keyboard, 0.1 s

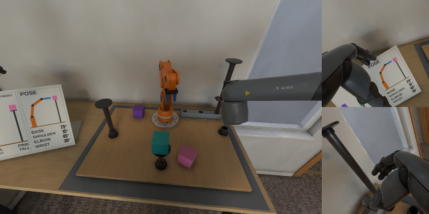R 298 328 524, -18 44 88, 98 0 20, 52, tips 17 12 124, 27 81 125, 6 81 125, -13 40 67. L -538 165 373, 17 99 4, 25 0 -97, 96, tips 17 13 122, 29 -106 123, 6 -107 125, -13 -40 67. Base. Head 1 36. Camera 529, 0 59 81, 100 0 0

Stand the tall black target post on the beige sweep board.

R> d11 f3 w7 i2 e2
